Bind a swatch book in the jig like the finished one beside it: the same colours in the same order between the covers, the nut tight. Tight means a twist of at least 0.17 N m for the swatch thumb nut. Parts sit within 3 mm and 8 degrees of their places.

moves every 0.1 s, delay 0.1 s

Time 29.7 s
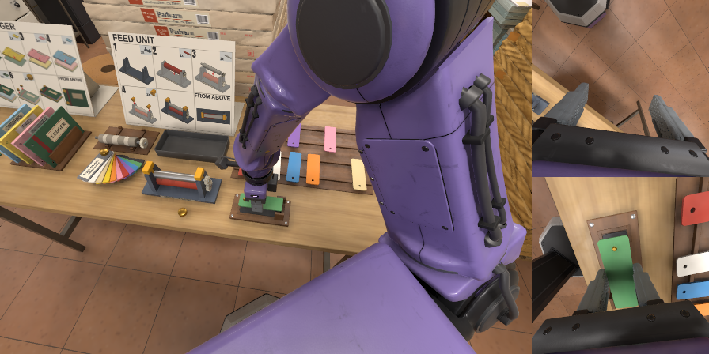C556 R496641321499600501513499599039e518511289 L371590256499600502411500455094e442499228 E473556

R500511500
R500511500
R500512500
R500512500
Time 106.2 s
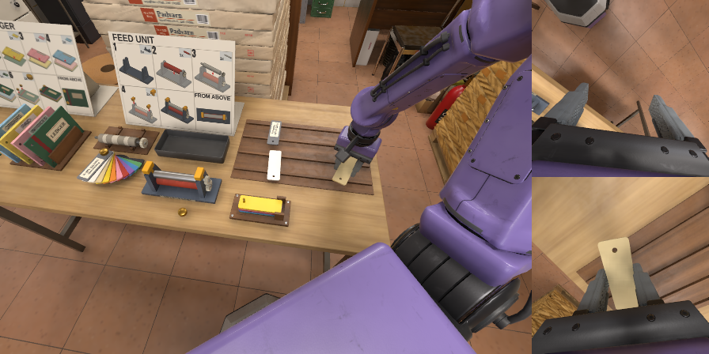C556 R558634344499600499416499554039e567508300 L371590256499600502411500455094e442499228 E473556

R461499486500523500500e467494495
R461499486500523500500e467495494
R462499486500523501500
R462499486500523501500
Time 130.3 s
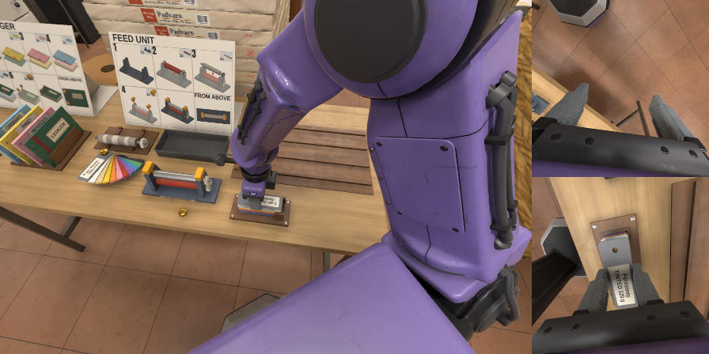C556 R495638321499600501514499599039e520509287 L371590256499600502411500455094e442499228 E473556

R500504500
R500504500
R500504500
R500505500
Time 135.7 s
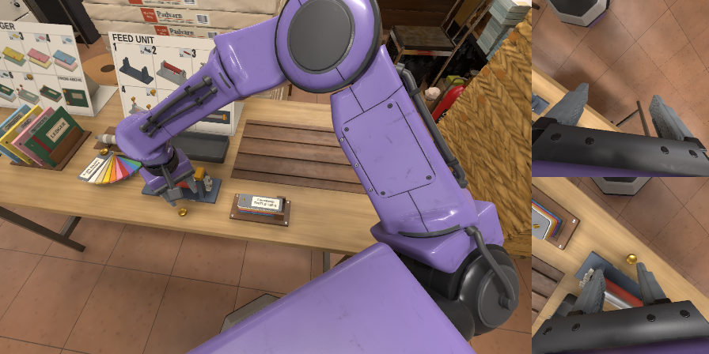C556 R448629322501600498427500432049e517526309 L371590256499600502411500455094e442499228 E473556

R486510500500476501500
R488512500500475501500
R490514500500475501500
R492516500500476500500e496519510
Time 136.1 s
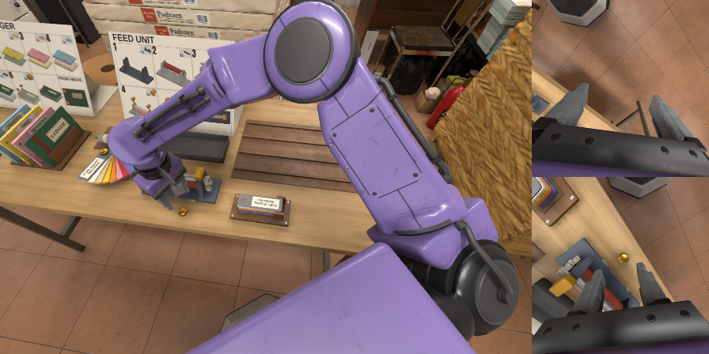C556 R443633322501600499453499412049e513533312 L371590256499600502411500455094e442499228 E473556

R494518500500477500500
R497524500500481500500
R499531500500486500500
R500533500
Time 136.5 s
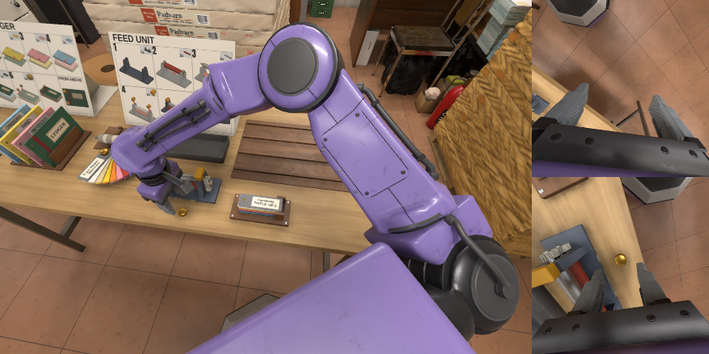C556 R441639322502600499473499404049e512538314 L371590256499600502411500455094e442499228 E473556

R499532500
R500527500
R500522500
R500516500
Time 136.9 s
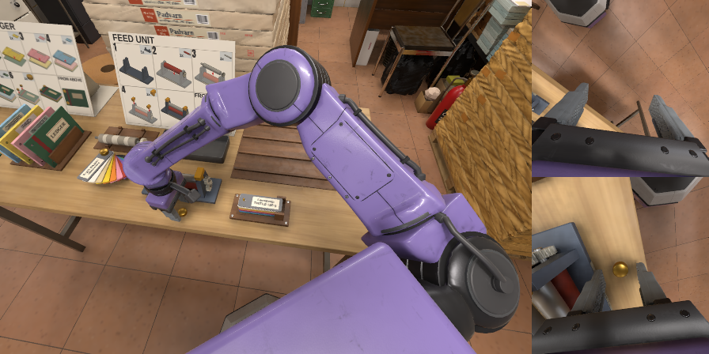C556 R441650323502600499478499403049e509546315 L372590256499600502411500455094e442499228 E473556

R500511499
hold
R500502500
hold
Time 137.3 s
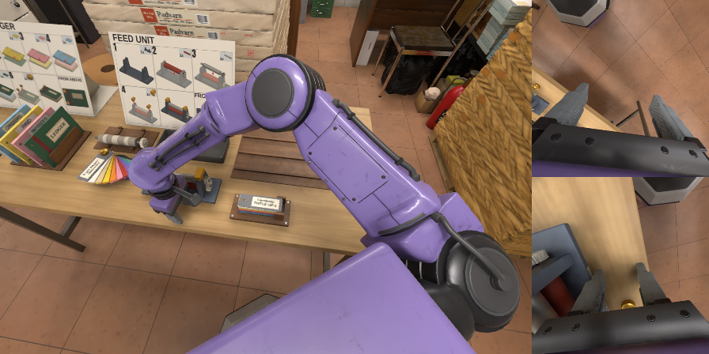C556 R441653322502600499477499403049e508547315 L371590256499600502411500455094e442499228 E473556

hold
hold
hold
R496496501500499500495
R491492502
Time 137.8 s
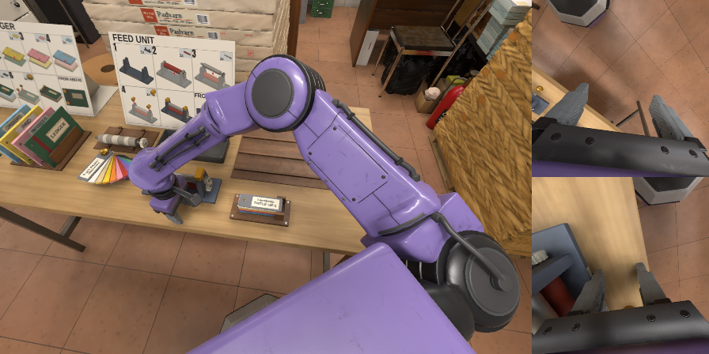C556 R441653322502600499477499403049e508547315 L371590256499600502411500455094e442499228 E473556

R484489503500498500496
R478489504500497500500e491512497
R471491505500495500500
R467495507500494500500
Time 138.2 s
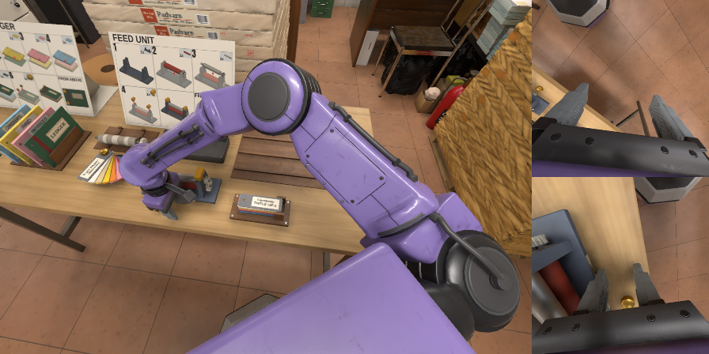C556 R436650323502600499479499402040e506549314 L371590256499600502411500455094e442499228 E473556

R466501507500494500500
R469507506500495501500
R477511504
R485512503501498501500
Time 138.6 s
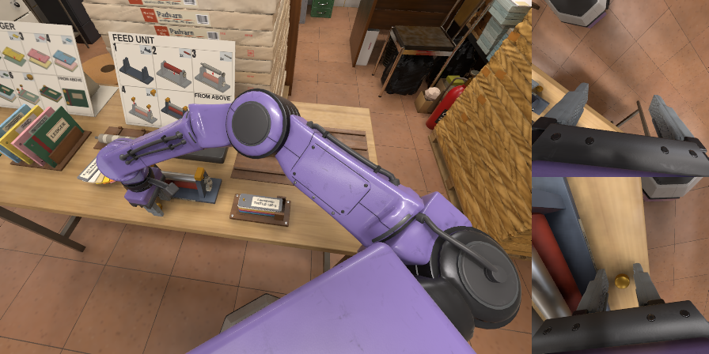C556 R425650326502600498486499401040e500558311 L372590256499600502411500455094e442499228 E473556

R493509502
hold
hold
R500500500
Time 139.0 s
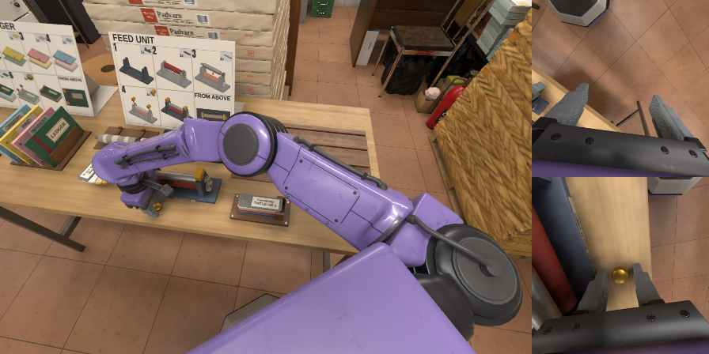C556 R421653326502600499488499401040e497564308 L371590256499600502411500455094e442499228 E473556

hold
hold
R500500500500500500494
hold
hold
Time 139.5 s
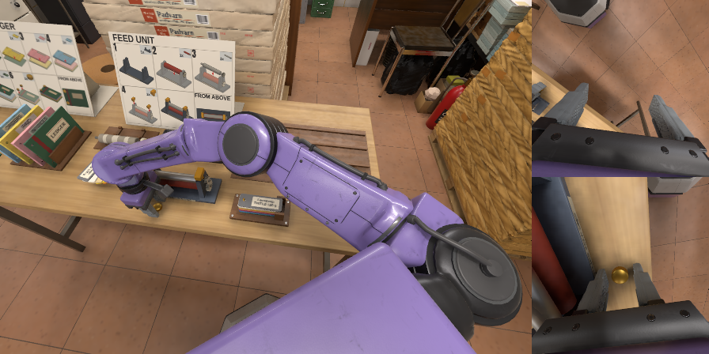C556 R421653326501600499488499401034e497564308 L371590256499600502411500455094e442499228 E473556

R500500500500500500494
hold
R500500500500500500494
hold
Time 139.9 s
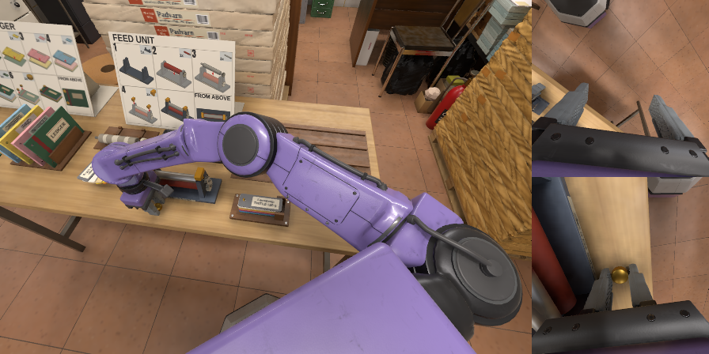C556 R421653326501600499488499401024e497564308 L371590256499600502411500455094e442499228 E473556

R500499500500500500494
hold
hold
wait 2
R500494500
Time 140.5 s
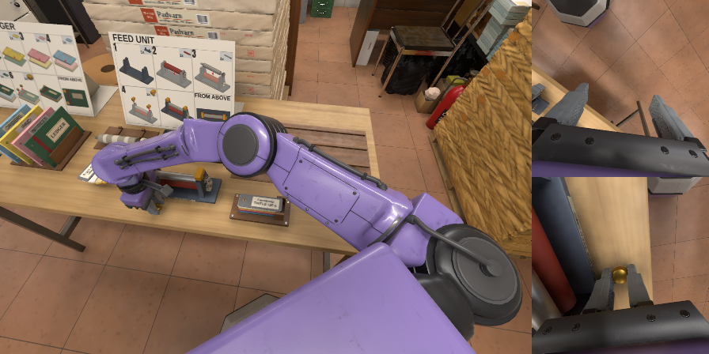C556 R421653326501600499488499401024e497564308 L371590256499600502411500455094e442499228 E473556

R500486500
R500474500
R501465500500499500500
R501458500500495500500
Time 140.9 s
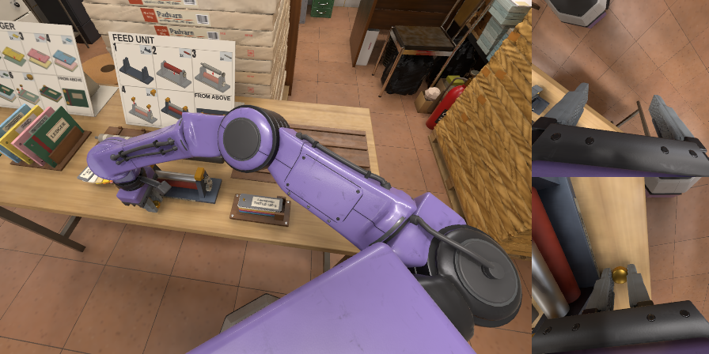C556 R421648326501600499488500401024e497561308 L372590256499600502411500455094e442499228 E473556

R502457500500489500500
R505461500499483499500e511481506
R509468499499479499500
R514475500500477499500
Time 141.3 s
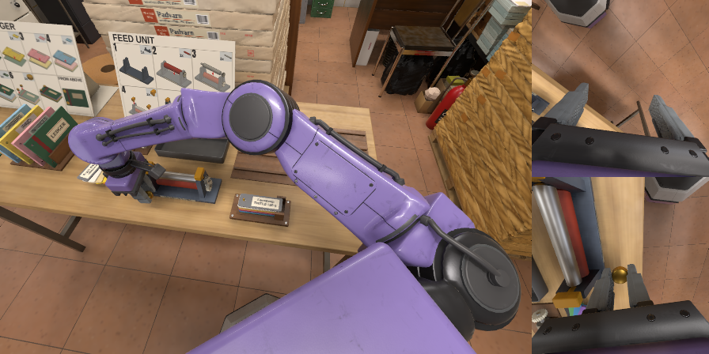C556 R422634327501600499501499400024e500552310 L372590256499600502411500455094e442499228 E473556

R519480500500476500500
R523484499500475500500
R526488499500475500500
R527493499500475499500
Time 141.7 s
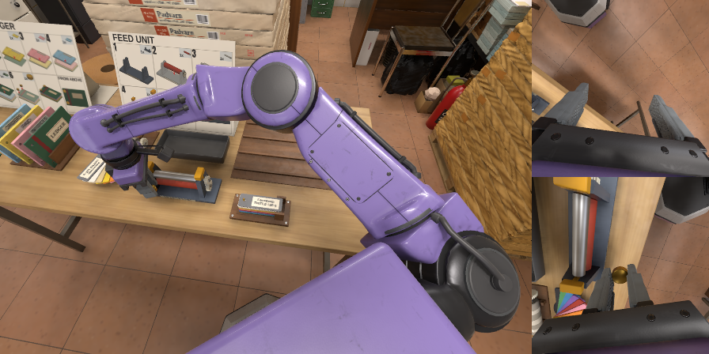C556 R429627326501600500533500405024e509544315 L371590256499600502411500455094e442499228 E473556

R527496500499476499500e527493517
R528498500499476499500e527496517
R528499500499476500500e528497517
R528499500500476500500e528497515
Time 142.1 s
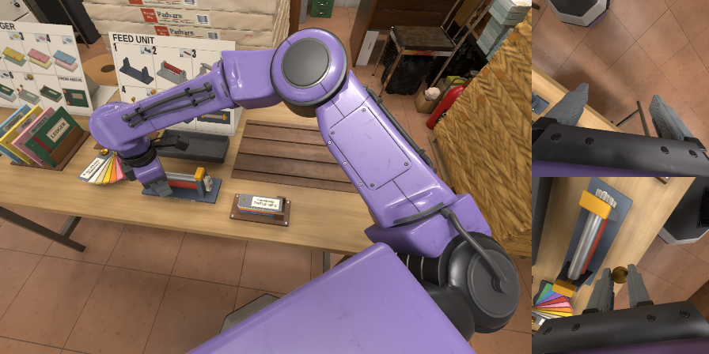C556 R436626326502600500555499417024e516542319 L371590256499600502411500455094e442499228 E473556

R528498500500476500500
R529499500500475500500
R529499500500475499500
R530499500500475499500
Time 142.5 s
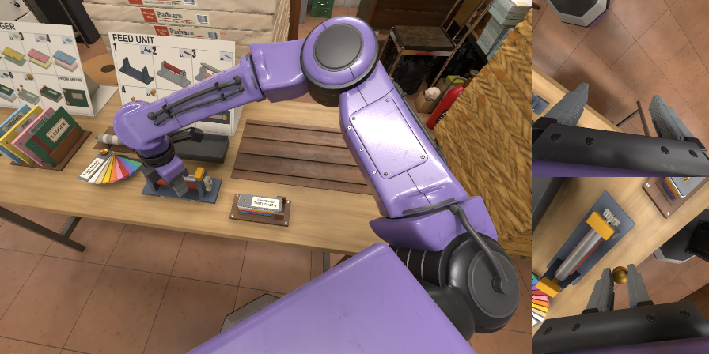C556 R446626326501600501577500436024e525541324 L371590256499600502411500455094e442499228 E473556

R529499500500476499500
R529499500500476500500
R528499500500476500500e530505510
R528498500500476500500
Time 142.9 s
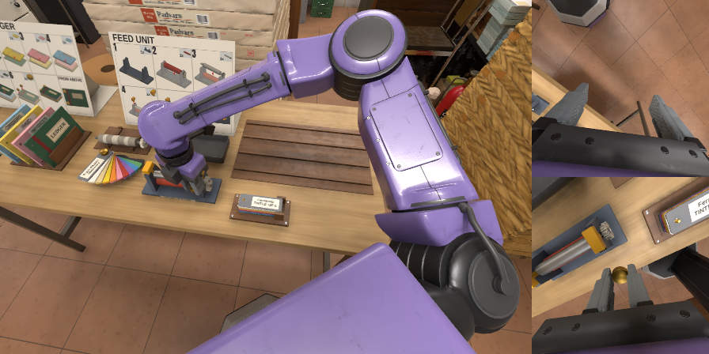C556 R455625325501600501592500460024e535541327 L371590256499600502411500455094e442499228 E473556

R528499500500476499500
R528499500500476499500
R528499499500475500500
R528498499500475500500
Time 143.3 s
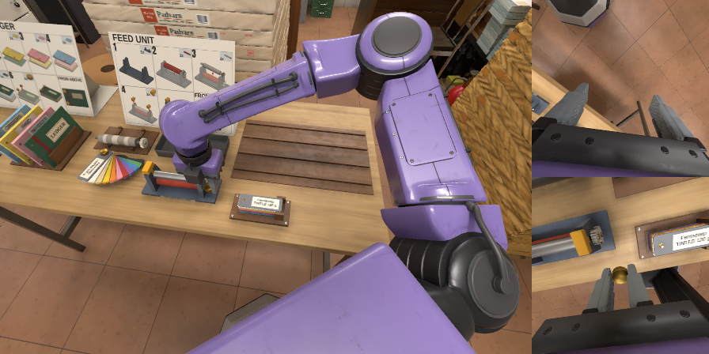C556 R466625325501600502600500491024e547543330 L371590256499600502411500455094e442499228 E473556

R529499499500475500500e531509504
R529499500500476499500e530509503
R529501500499476499500e529510502
R528502500500478499500e529510501
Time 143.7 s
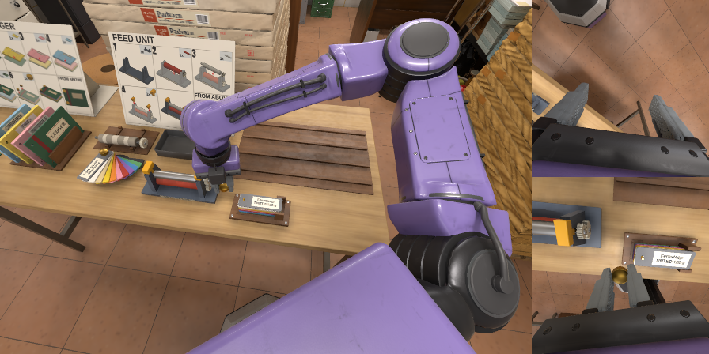C556 R474624324500600502599500517024e555545331 L371590256499600502411500455094e442499228 E473556

R527505499500481500500
R522509499500488500500
R515513500
R508513500
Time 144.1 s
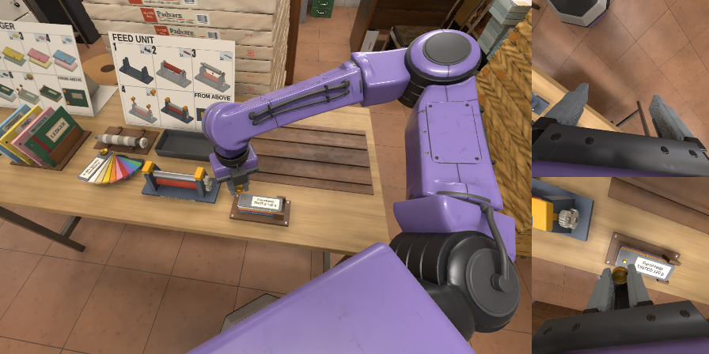C556 R483626324500600502593500536024e565548332 L371590256499600502411500455094e442499228 E473556

R503511500500499499500
hold
R500503500
hold
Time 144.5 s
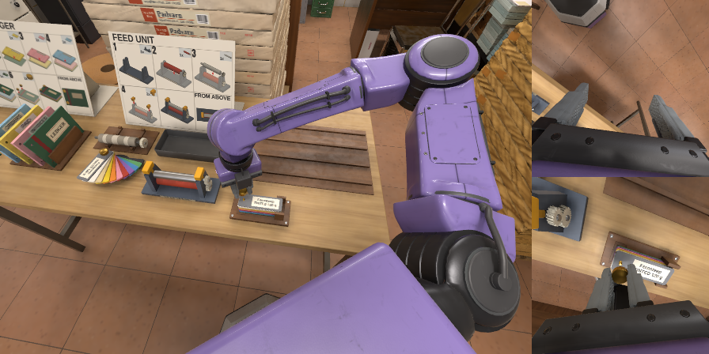C556 R484630324501600502593499538024e566550332 L372590256499600502411500455094e442499228 E473556

hold
hold
R500501500500494501500
R500502500500488501500
R500503500500484500500
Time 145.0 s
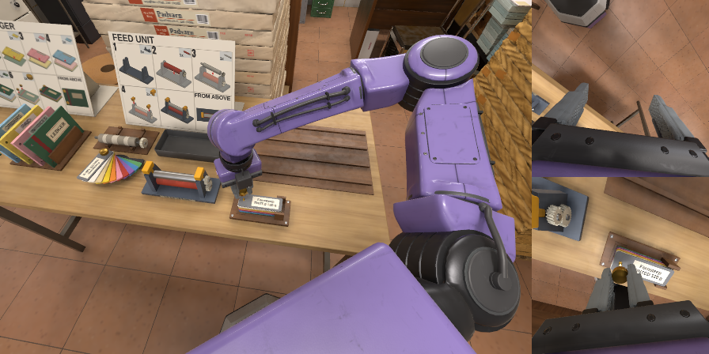C556 R484630324500600502590499543024e566551332 L372590256499600502411500455094e442499228 E473556

R500504500500482500500
R500504500500480500500
R500504499500479500500
R500504499500479500500e501510502
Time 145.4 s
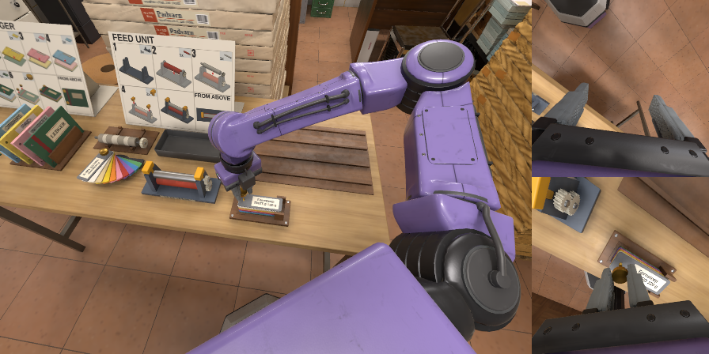C556 R484631324500600502581499559024e566552332 L371590256499600502411500455094e442499228 E473556

R500504500500478500500e501510502
R500505500500478500500e501510502
R500505500500478500500e503510502
R500505500500478500500e502510502
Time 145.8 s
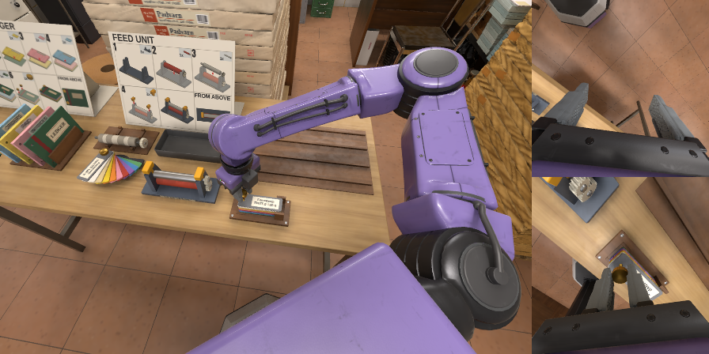C556 R485633323499600502563499578024e566555333 L371590256499600502411500455094e442499228 E473556

R500504500500477500500e501507501
R501504500500477500500e502508501
R500504500500478500500e502508501
R500504499500478500500e501507501
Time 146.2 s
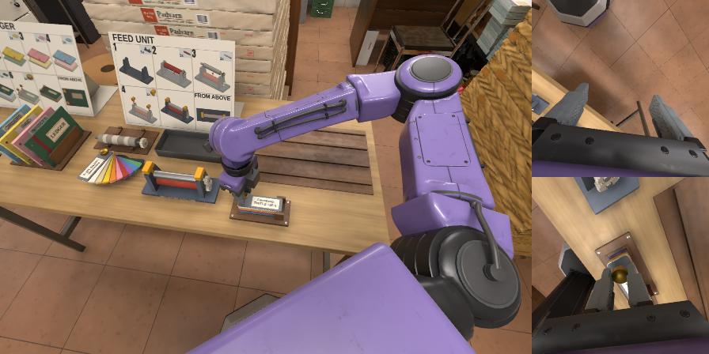C556 R485635323499600501540499592024e567558333 L372590256499600502411500455094e442499228 E473556

R500505499500479500500
R500504499500479500500
R500504500500480500500
R500504500500481500500
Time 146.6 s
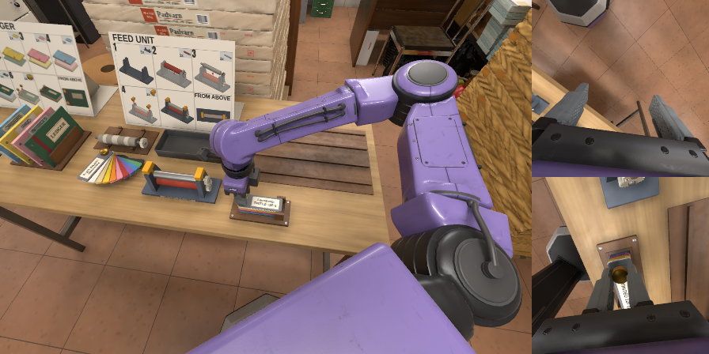C556 R485636323499600501516499599024e567560334 L371590256499600502411500455094e442499228 E473556

R500504500500483501500
R500502500500488501500
hold
hold
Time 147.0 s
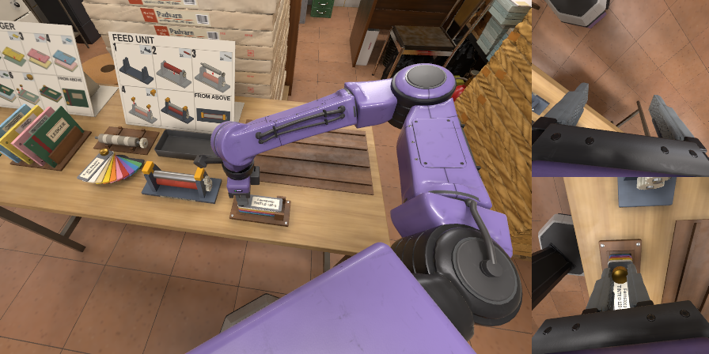C556 R486637323498600501498499600024e567562334 L371590256499600502411500455094e442499228 E473556

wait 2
R500501500500500499500
hold
R501502500
R501502500
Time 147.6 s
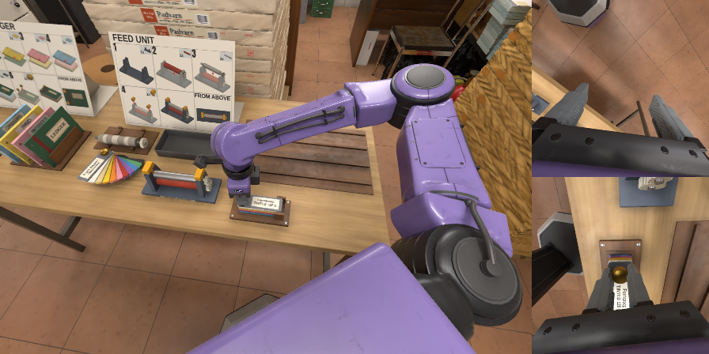C556 R486638323499600501497499600024e567562334 L371590256499600502411500455094e442499228 E473556

R501503500
R500503500
R500503500
R500503500
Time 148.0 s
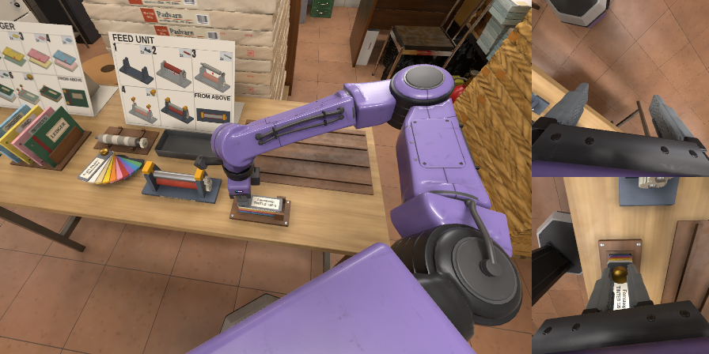C556 R486639323499600501497499600024e567563334 L371590256499600502411500455094e442499228 E473556

R500502500
R500503500
hold
hold
R500503500500514500500e499501500
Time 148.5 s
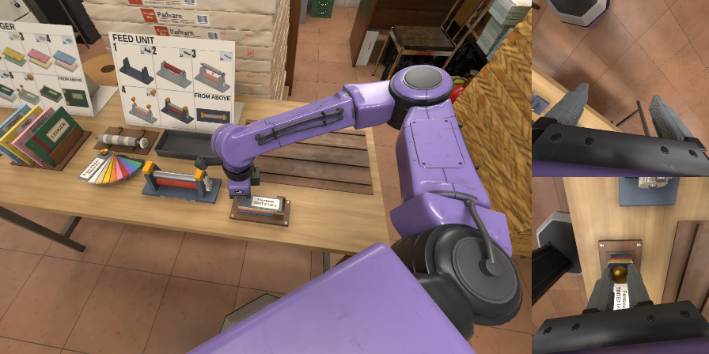C556 R486639323499600501497499600024e567563334 L371590256499600502411500455094e442499228 E473556

R500503500500529500500
R500503500500540500500
R500503500500544500500e498493500
R500503500500545500500
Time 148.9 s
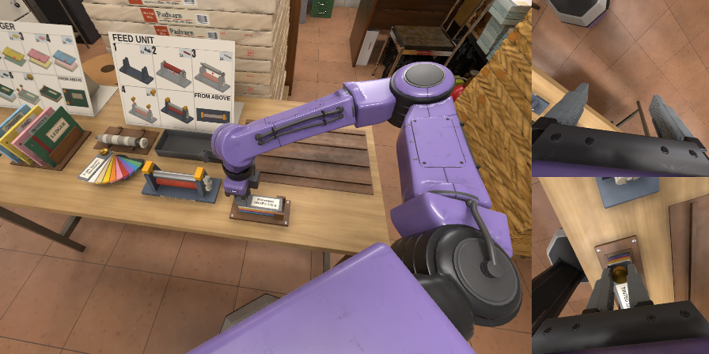C556 R485639323499600501528499596024e566561334 L371590256499600502411500455094e442499228 E473556

R500503500500546500500
R500503500500546500500e496492499
R500503500500545500500
R500503500500545500500
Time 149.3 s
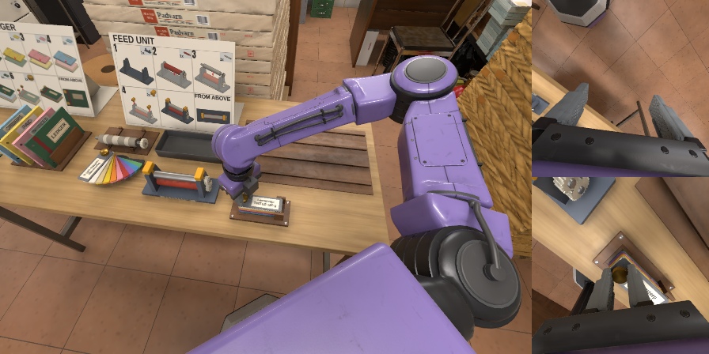C556 R485639324499600502572499569024e566558334 L371590256499600502411500455094e442499228 E473556

R500503500500545500500e496492499
R500503500500546500500
R500503500500546500500
R500502500500545500500e497492499
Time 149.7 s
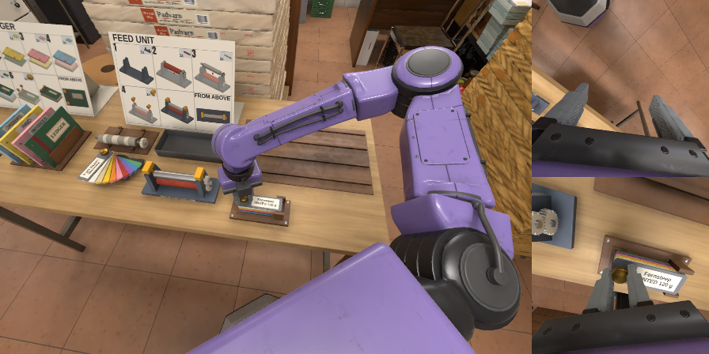C556 R484639324500600502597499524024e565555333 L371590256499600502411500455094e442499228 E473556

R500502500500545500500
R500502500500545500500
R500502500500546500500
R500502500500546500500e496491498
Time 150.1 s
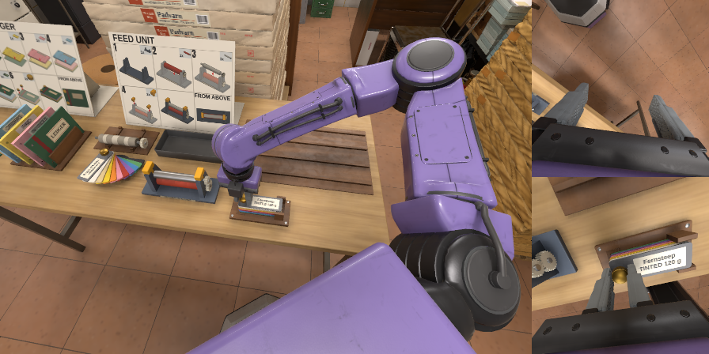C556 R484639325501600501594500466024e563550333 L371590256499600502411500455094e442499228 E473556

R500502500500543500500
R500502500500531500500
hold
hold
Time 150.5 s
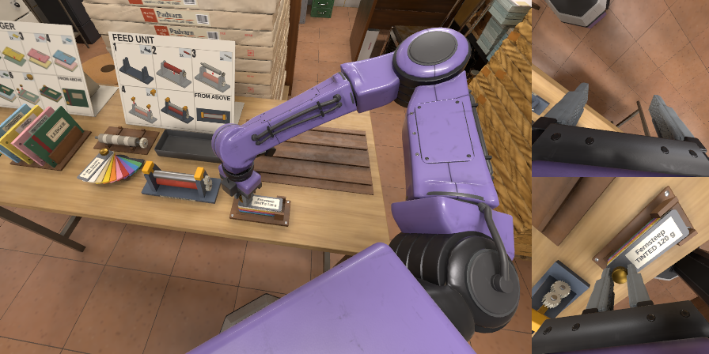C556 R484639325501600501575500434024e562548332 L371590256499600502411500455094e442499228 E473556

hold
hold
R500502500500515500500
R500502500500529500500
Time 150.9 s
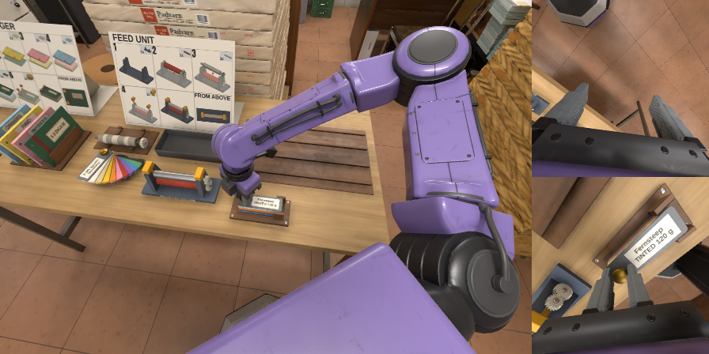C556 R484639325501600501573500432024e562548332 L371590256499600502411500455094e442499228 E473556

R501502500500541500500e496491498
R501502500500544500500
R501502500500545500500
R501502500500545500500
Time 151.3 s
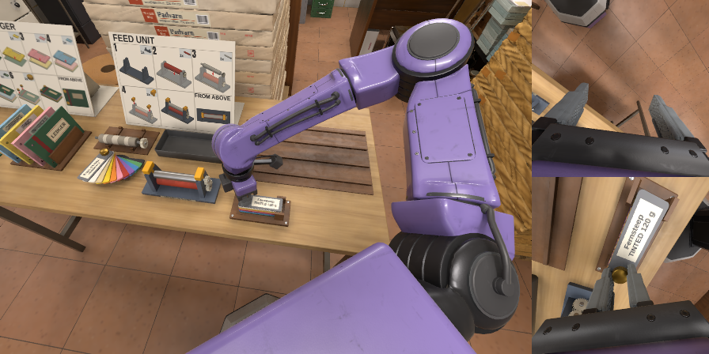C556 R485639326502600500530500405024e560544331 L371590256499600502411500455094e442499228 E473556

R501502500500546500500e492487495
R501502500500546500500
R501502500500546500500e493489495
R501502500500545500500
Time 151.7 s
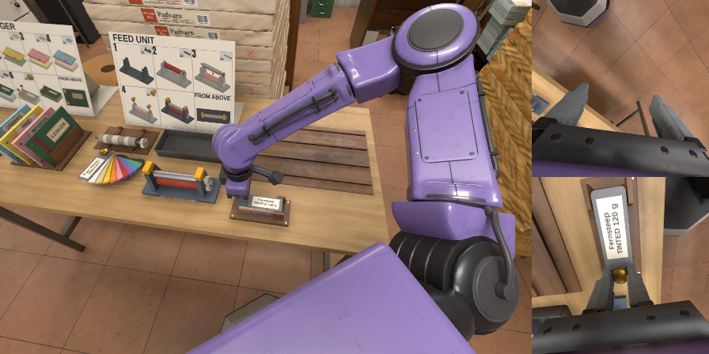C556 R486639326501600499485500401024e558540329 L372590256499600502411500455094e442499228 E473556

R501502500500545500500
R501502500500545500500e490486493
R501502499500545500500
R501502499500545500500e490487493
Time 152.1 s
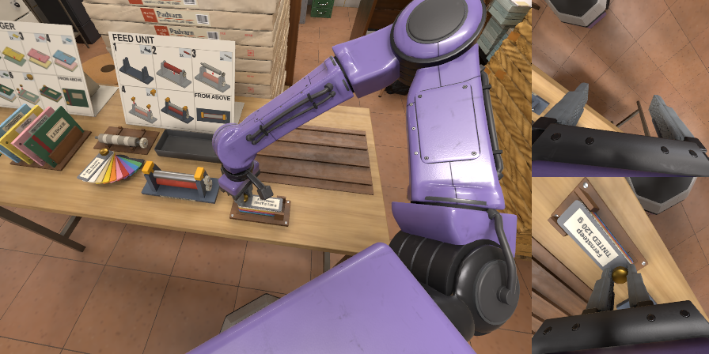C556 R487639326501600499438500422024e555535327 L371590256499600502411500455094e442499228 E473556

R501502499500546500500
R501502499500546500500
R501502499500546500500e487486490
R501502499500543500500
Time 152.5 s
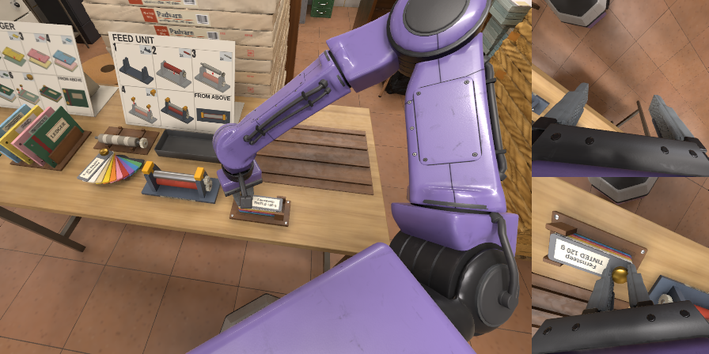C556 R487639325500600499407500464024e551530324 L371590256499600502411500455094e442499228 E473556

R500502500500531500500
hold
hold
hold
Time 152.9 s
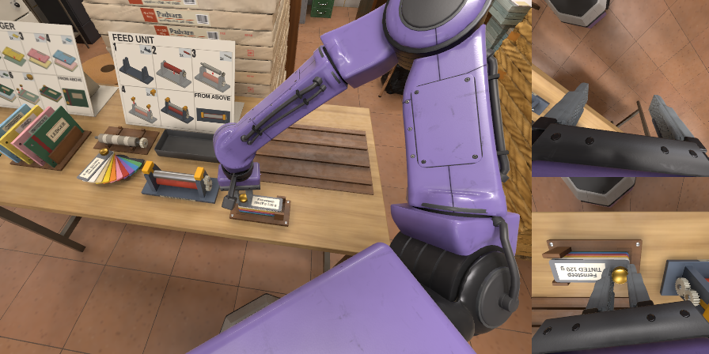C556 R487639325500600499400500496024e548526322 L371590256499600502411500455094e442499228 E473556

hold
R500502500500515500500
R501502500500529500500e491492493
R501502500500541500500
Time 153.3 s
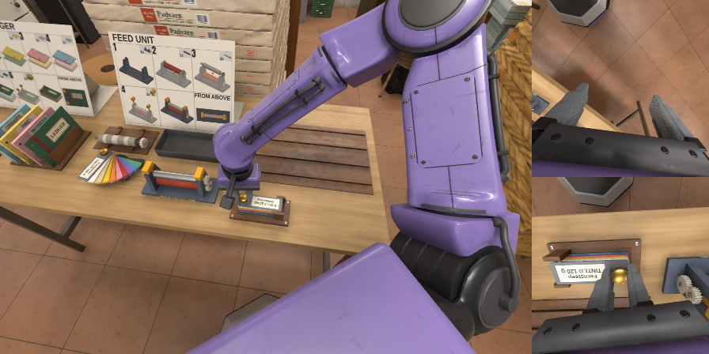C556 R487639325500600499400500504024e547526321 L371589256499600502411500455094e442499228 E473556

R500502500500544500500
R500502500500545500500e484487487
R500502500500545500500
R500502500500546500500
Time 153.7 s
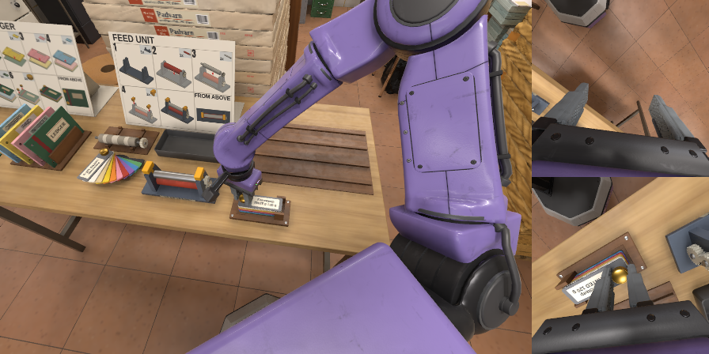C556 R487639324499600499414500551024e543522317 L371590256499600502411500455094e442499228 E473556

R500502500500546500500
R500502500500546500500e476486477
R500502500500545500500e470485471
R500502500500545500500e465486466
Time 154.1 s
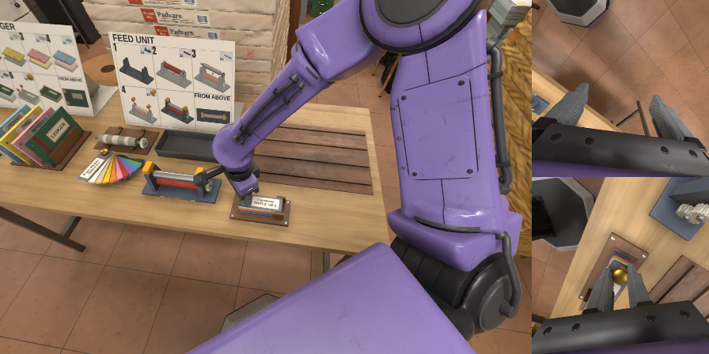C556 R486639323499600500452500588024e537517311 L371590256499600502411500455094e442499228 E473556

R500502500500543500500e465489465
R500502500501531500500
R500502500501517499500
hold
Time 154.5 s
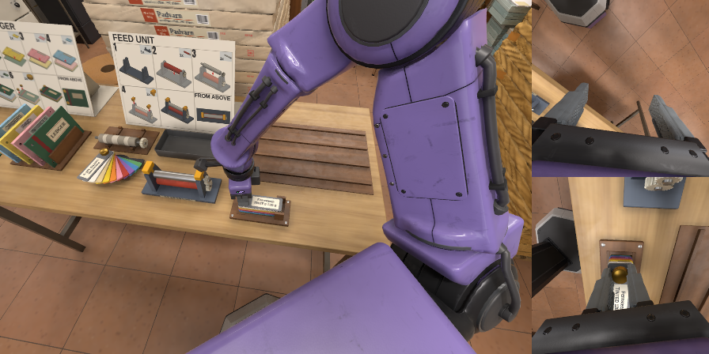C556 R486639323498600501495499600024e526513300 L372590256499600502411500455094e442499228 E473556

hold
R500502501500501500500
hold
R500502500500505500500
R500502500500514500500e489499490
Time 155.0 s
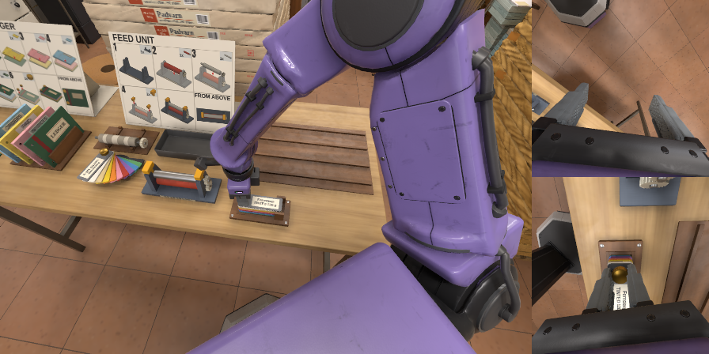C556 R486639323499600500497500600024e525513300 L371590256499600502411500455094e442499228 E473556

R500502500500522500500
R500502500500526500500
R500502500500527500500
R500502500500528500500e485500484
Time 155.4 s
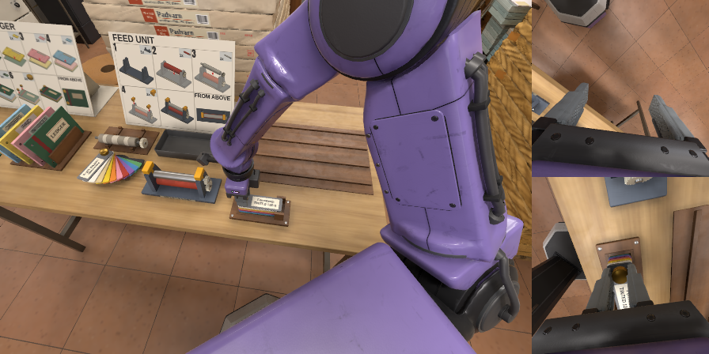C556 R485639323499600501516500599024e522512296 L371590256499600502411500455094e442499228 E473556

R500502500500524500500
hold
hold
hold
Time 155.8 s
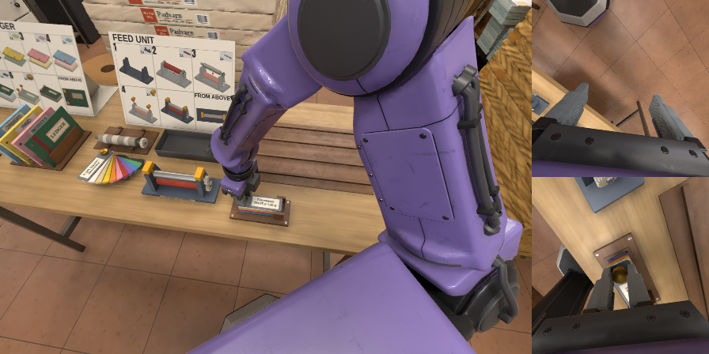C556 R485639323499600501543500590024e518512292 L372590256499600502411500455094e442499228 E473556

hold
R500502500500501500516
R500501500
hold
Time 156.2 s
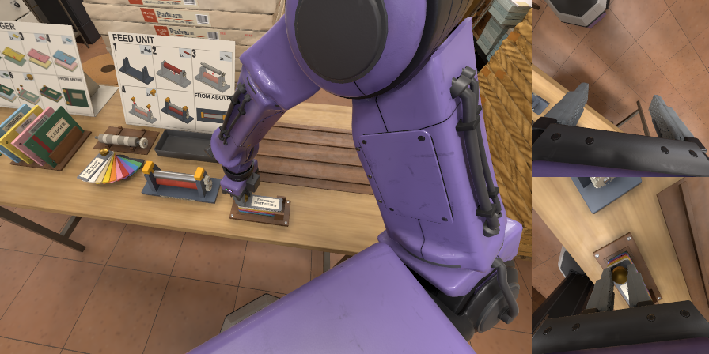C556 R485639323499600501544500590040e518512292 L371590256499600502411500455094e442499228 E473556

R500499500500500500500
hold
hold
hold
R500500500500479500500
